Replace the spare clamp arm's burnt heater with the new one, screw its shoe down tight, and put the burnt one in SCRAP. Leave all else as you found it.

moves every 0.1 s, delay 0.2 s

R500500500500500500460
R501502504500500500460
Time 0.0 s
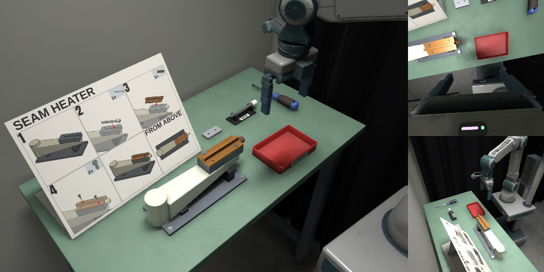C541 R545625421500600500582500557110e622555379

R503505510501500500460
R506510522501499501478
R509515533502498502500
R511519542502499502500
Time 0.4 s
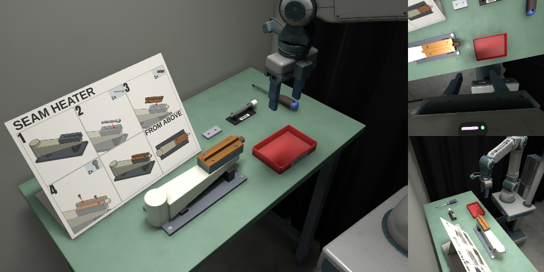C541 R546626424499600501582500557052e621555379

R513521545502499502500
R514522547503498502500
R515521547503498502500
R515521547503498502500
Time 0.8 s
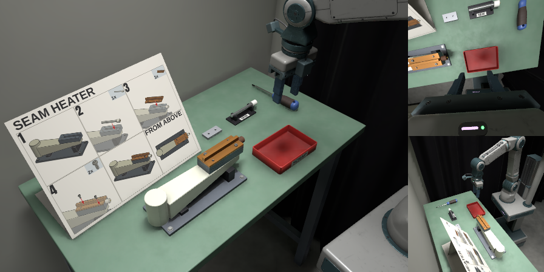C541 R551634442496600503581501559051e618555383

R515523547503498502500
R514524546503498502500
R514523544503498502500
R514523543503499502500
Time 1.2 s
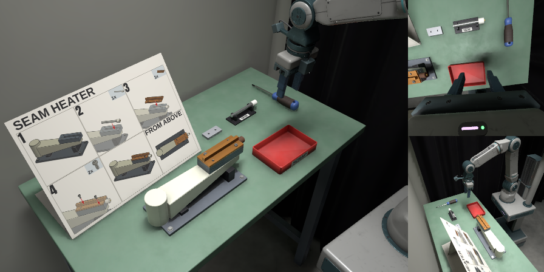C541 R557644462494600507579501561051e613557391

R514524544503499502500
R514525545503498502500
R514526545503498502500
R512525538
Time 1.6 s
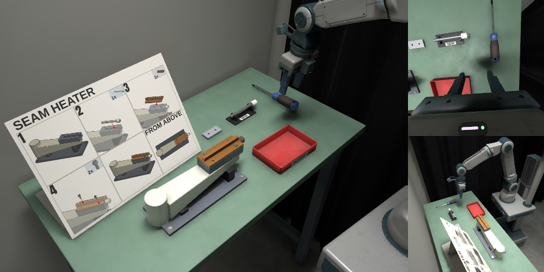C541 R563654480491599510578501563051e607560402

R509524529502499501500
R506519519
R504514511
R502508506
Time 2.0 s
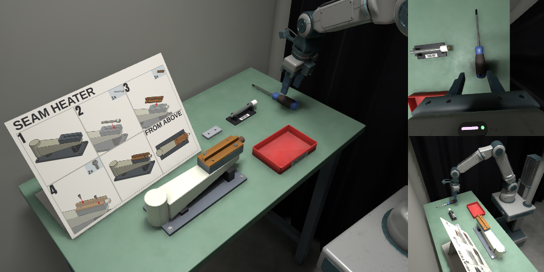C541 R568665495489599512576501565051e604566414

hold
hold
hold
hold
hold
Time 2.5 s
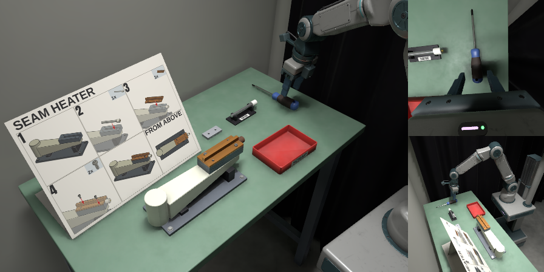C541 R569668497488598513576500565051e603568417

R500504500
R500510500500500500494
R500518501
R501523502
R501524502
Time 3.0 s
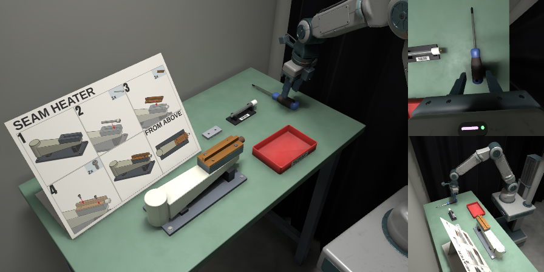C541 R569670497488598513576500565045e602568418

R500521501500501500500
R500515500
R500509500
R501504500
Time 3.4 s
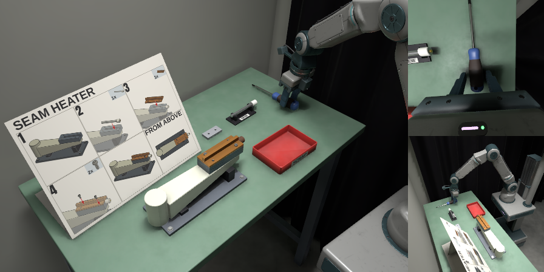C541 R569680498489599513577500564045e600571422

hold
R500500500
R500500500500500500460
R500500500500500500460
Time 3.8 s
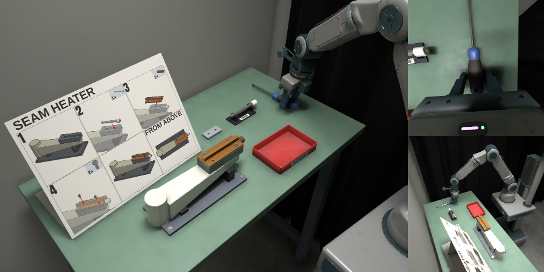C541 R569681498489598513577500564045e600572423

R500500500500500500467
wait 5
R500495500500500500504
R500489499
R499479495498502499500
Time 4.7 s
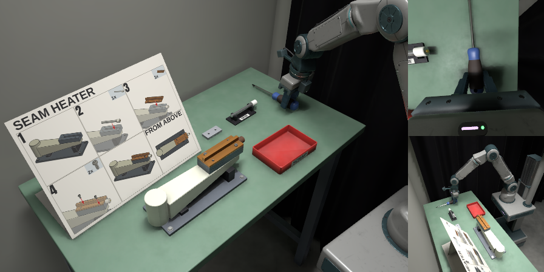C541 R569681498489599513577500564032e600572423

R497470489495505497500
R494465480492508494500
R493465472489511492500
R491465467486514491500
